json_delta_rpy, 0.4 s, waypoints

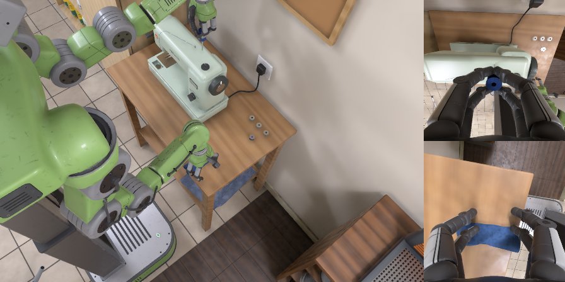R 412 -144 561, 4 -15 -99, -98 -19 -1, 59, tips 18 -38 147, 18 37 147, -18 38 146, -18 -38 147. L 631 160 904, 0 0 -100, 1 -100 0, 0, tips 19 5 147, 18 -8 147, -18 -7 147, -18 6 146. Camera 84 -542 1831, 30 33 -89, 79 -62 3

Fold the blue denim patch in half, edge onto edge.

{"right": {"position": {"x": 3.4, "y": 0.4, "z": -2.8}, "rotation": {"roll": -0.1, "pitch": -0.1, "yaw": 0.0}, "grip": 0.58, "thumb": {"thumb_x": 0.0, "thumb_y": -7.0, "thumb_z": 0.0}, "index": {"index_x": 0.0, "index_y": 6.5, "index_z": 0.0}, "middle": {"middle_x": 0.0, "middle_y": 10.6, "middle_z": -0.2}, "ring": {"ring_x": 0.0, "ring_y": -11.3, "ring_z": -0.5}}, "left": {"position": {"x": 0.4, "y": 0.1, "z": -0.1}, "thumb": {"thumb_x": -0.2, "thumb_y": -4.7, "thumb_z": -1.6}, "index": {"index_x": 0.0, "index_y": 7.5, "index_z": -2.8}, "middle": {"middle_x": 0.0, "middle_y": 6.3, "middle_z": -2.6}, "ring": {"ring_x": 0.0, "ring_y": -5.7, "ring_z": -2.2}}}
